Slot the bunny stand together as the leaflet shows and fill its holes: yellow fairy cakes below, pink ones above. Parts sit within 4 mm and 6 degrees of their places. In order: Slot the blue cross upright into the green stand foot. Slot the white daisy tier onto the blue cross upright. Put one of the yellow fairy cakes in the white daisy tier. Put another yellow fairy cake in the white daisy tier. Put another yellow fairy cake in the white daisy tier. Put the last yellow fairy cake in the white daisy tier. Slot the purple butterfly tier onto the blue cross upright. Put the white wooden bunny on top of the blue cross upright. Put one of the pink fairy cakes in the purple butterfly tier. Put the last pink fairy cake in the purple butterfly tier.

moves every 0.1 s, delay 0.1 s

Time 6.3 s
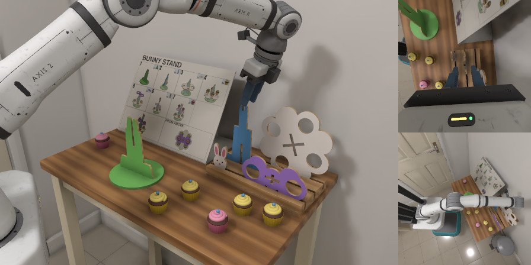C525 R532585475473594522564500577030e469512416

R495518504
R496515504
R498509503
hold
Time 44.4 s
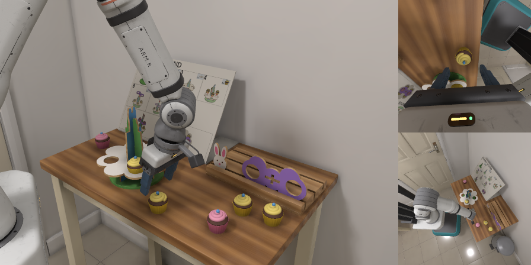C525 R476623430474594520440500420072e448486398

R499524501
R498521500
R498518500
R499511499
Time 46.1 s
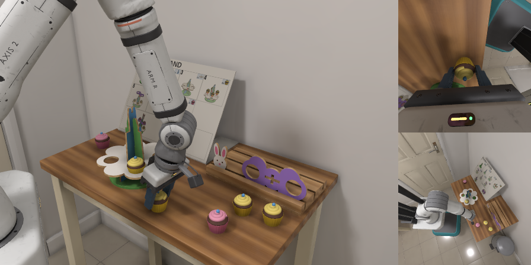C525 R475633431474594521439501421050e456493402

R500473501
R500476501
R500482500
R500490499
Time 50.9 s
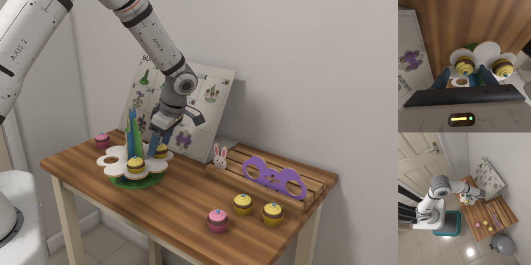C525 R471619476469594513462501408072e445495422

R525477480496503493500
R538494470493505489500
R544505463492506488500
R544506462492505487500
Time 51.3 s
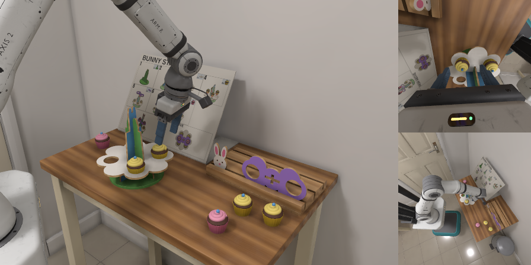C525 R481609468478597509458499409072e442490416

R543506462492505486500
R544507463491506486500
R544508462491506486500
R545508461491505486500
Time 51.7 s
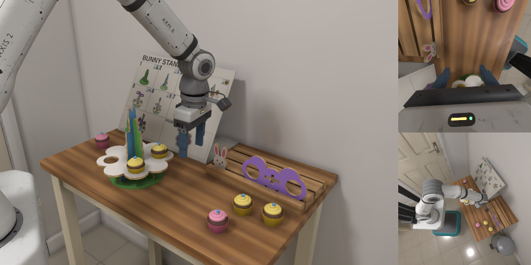C525 R499611453497600499450498413072e445490411

R545507460492505486500
R546506460492506486500
R543507461492506486500
R538510464492505487500
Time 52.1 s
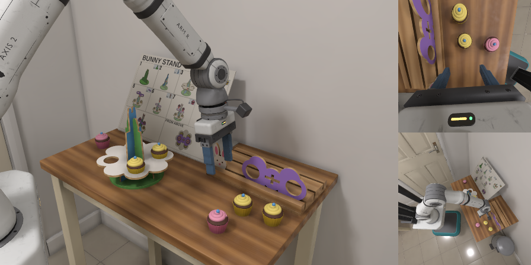C525 R518614437515598488443499418072e451492408

R527515475494503491500
R516519487496502495500
R506514495
hold
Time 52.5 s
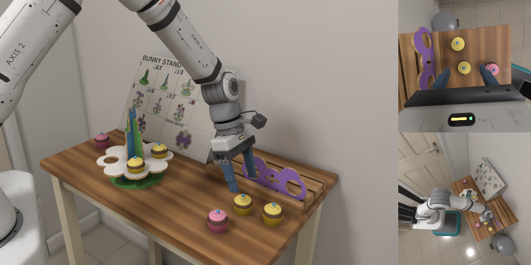C525 R529619426527594479439500421072e457496408

R500500499500500499500
hold
hold
R500509503
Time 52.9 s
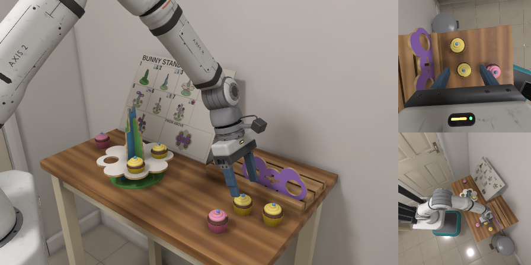C525 R530621426528594478439500421072e458497408

R499517505500499500500
R500524505
R499525502
R500523501
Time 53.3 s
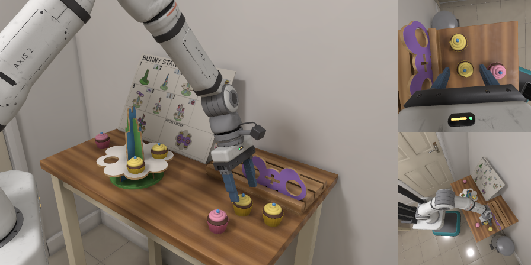C525 R530627427528594479439500421072e461500410

R500518501
R500510501
hold
hold
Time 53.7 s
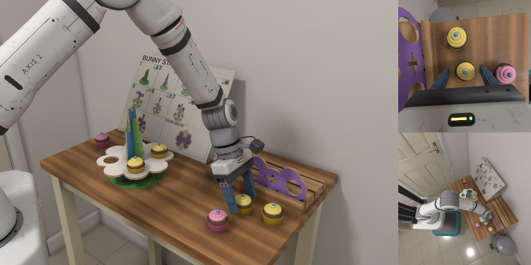C525 R530634428528594479439500421072e464505413

hold
R500500499500500500475
hold
hold
hold
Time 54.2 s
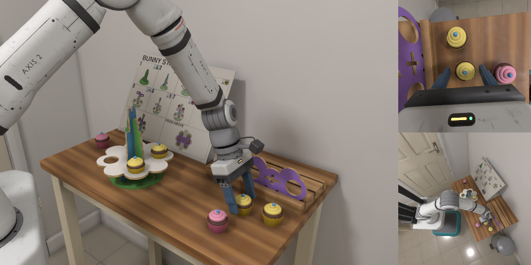C525 R530634428528594479439500421065e464505413

hold
hold
R500498500
R499491501
R499482501
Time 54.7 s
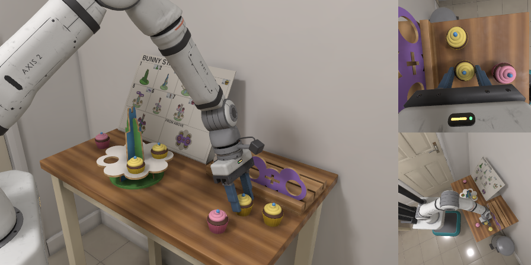C525 R530634428528594479439500420050e464505413

R500475500
R501472498
R502475499
R501481500
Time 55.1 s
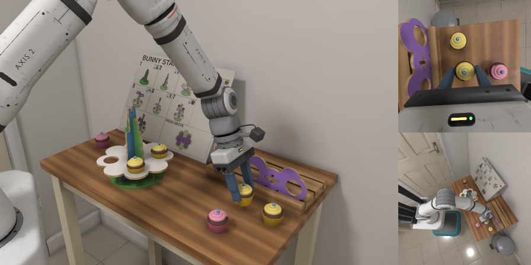C525 R530625428528594479439500420050e460500410

R500490500
R500497500
hold
R500500500
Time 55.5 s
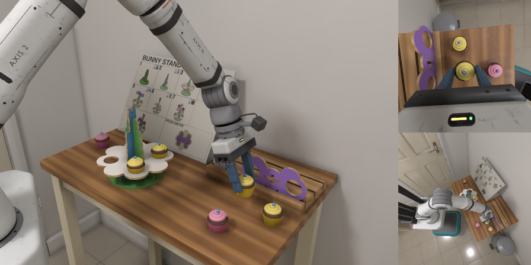C525 R530620428528594479439500420050e458497409

R498499499
R487498495
R473497491
R458496487
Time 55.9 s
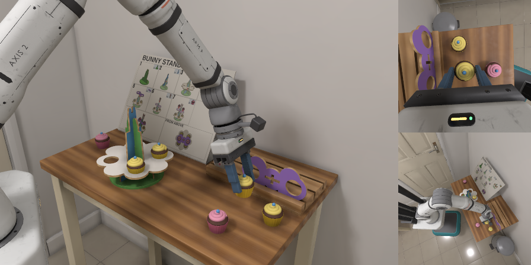C525 R528620427528594479439500421050e457496408

R448496486501500500500
R442495489501500501500
R440494493
R441493499
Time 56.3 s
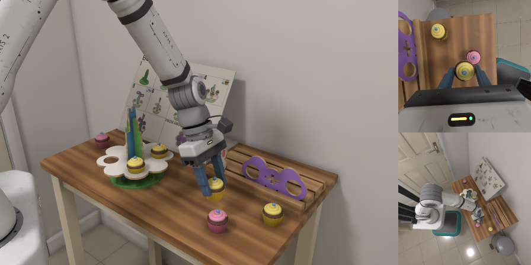C525 R509619422528594480439501420050e446487405

R443493504
R443494510
R442496516
R442496520
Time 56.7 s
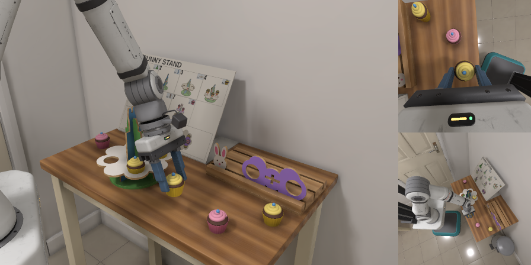C525 R485616423528594480439501420050e432480404

R444495523
R447494527
R449494531
R453494535
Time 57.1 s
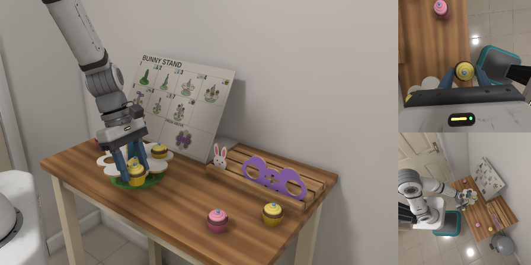C525 R462614431528594479439501420050e419477406

R458494538
R465494543
R472494547
R482494552499501500500
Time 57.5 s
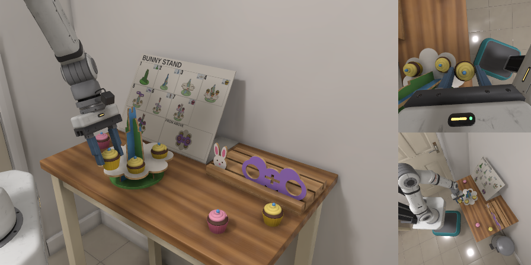C525 R444611446528594479439500420050e411477411

R491498553
R497510541
R500522524
R500523509
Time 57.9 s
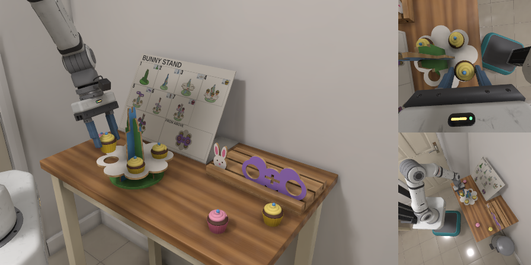C525 R439611465528593478439500421050e409483423

R500517504
R500508501
hold
hold
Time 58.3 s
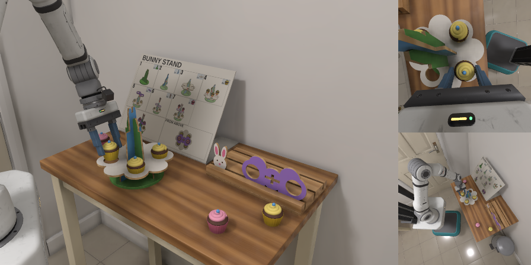C525 R439619468528594478439500421050e411487429

hold
R499502499500499500500
R499504499
R499506499
R500507500
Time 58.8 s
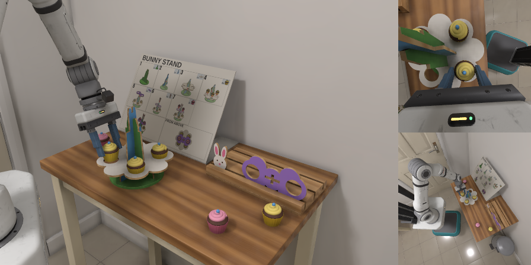C525 R439619468528594478439500421050e411487430

R500507500
R500506501
R500505500
R500504500
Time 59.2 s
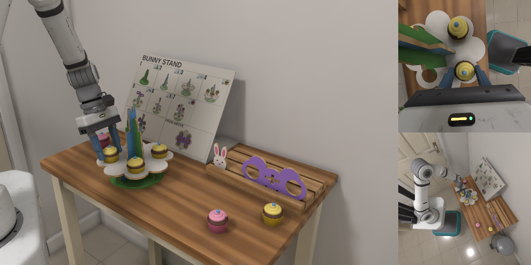C525 R439622468528594478439500421050e411488432

R500502500
hold
hold
R500500500501500500522
hold
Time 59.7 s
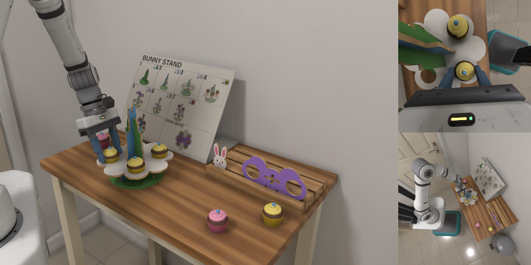C525 R439623468528594478439500421050e411489433

hold
hold
hold
hold
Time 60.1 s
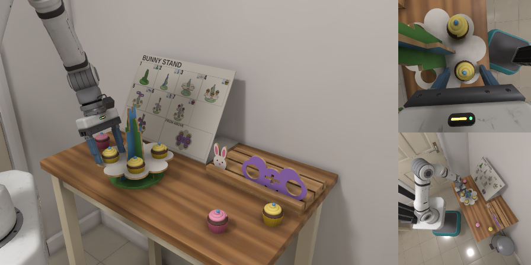C525 R439623468528594479439500421072e411489432

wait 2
R500485500
R500470498499500500500
R500459495
R502461488499500500500
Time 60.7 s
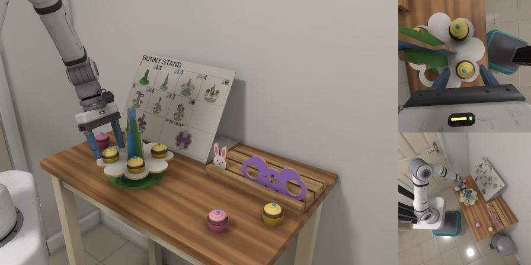C525 R439618468528594479439500420072e410486428

R506476472
R510494454499500499500
R518503446
R525504447498500498500
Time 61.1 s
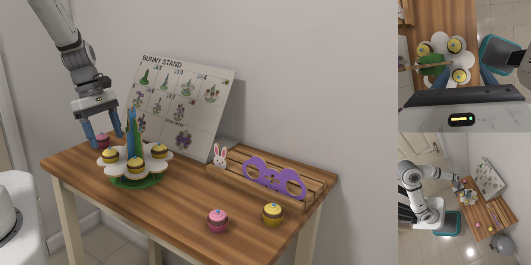C525 R441608457528593478439500420072e409479415

R533504452498500498500
R539504457498500498500
R544503462498500498500
R547502466498500497500
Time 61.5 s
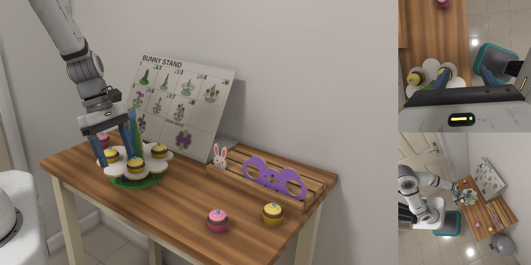C525 R454609437530592476439499420072e414476406

R548503470498500497500
R549504473497500497500
R553505475497500497500
R556506477498500496500
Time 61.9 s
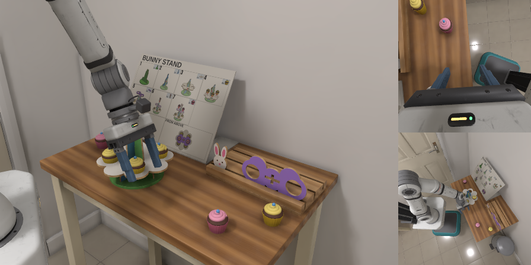C525 R474611424533591474439499420072e422477403

R557506479498500496500
R557505481498500497500
R557504484498500497500
R558503488498500497500
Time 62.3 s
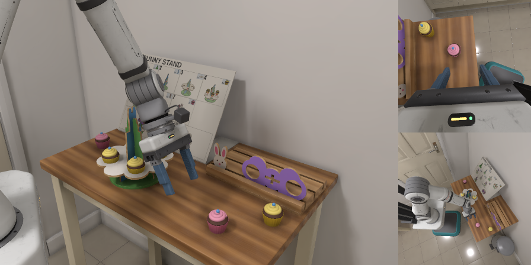C525 R496613415536589471439499421072e435481403

R558503494498500497500
R558503499
R556503504499500498500
R555503508499500498500
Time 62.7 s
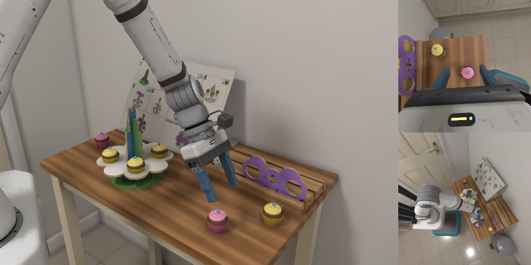C525 R519615412538587469439499421072e448488403

R554502513
R552504515
R539510513
R523516508
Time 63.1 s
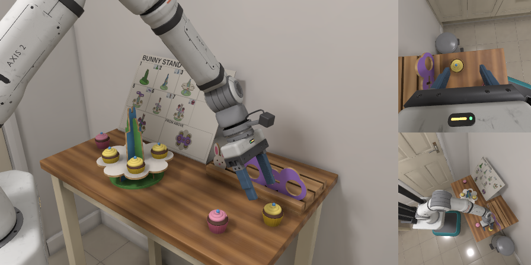C525 R541616417539586469439499421072e460497406

R510512504
hold
hold
hold
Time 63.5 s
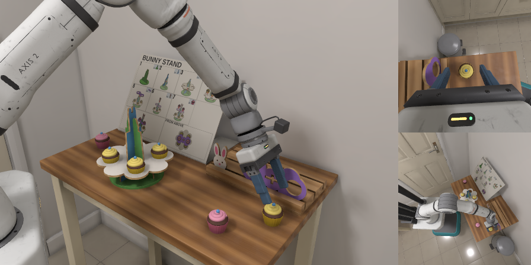C525 R547620419539586469439499421072e465503408

hold
R500510499500500499500
R501519498
R500525497
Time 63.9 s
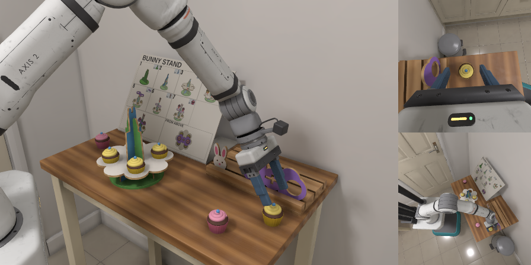C525 R547623418540586469439500421072e465503408

R500524498
R498523499
R499519500
R500512500
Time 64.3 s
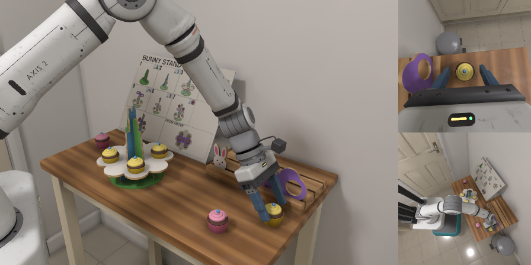C525 R547633418540586469439500421072e469509410

hold
hold
hold
R499499500500500500476
hold
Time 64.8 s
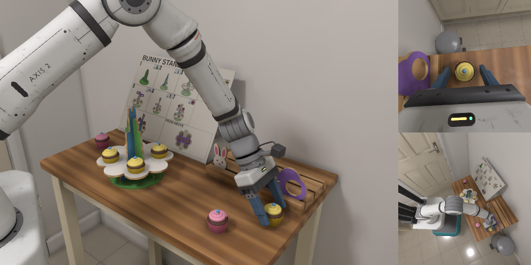C525 R547635418540586469439500421072e471511411

hold
R500500500
hold
hold
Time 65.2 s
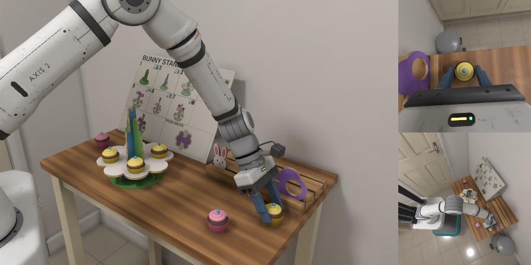C525 R547634418540586469439500421050e471511411

R501495500
R502487499
R501479499
R498474500
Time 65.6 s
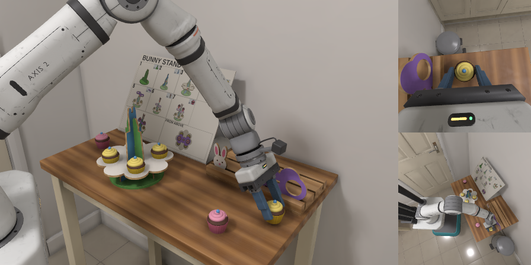C525 R547631418540586469439500421049e470510410

R498474501
R499477501
R500485500
hold
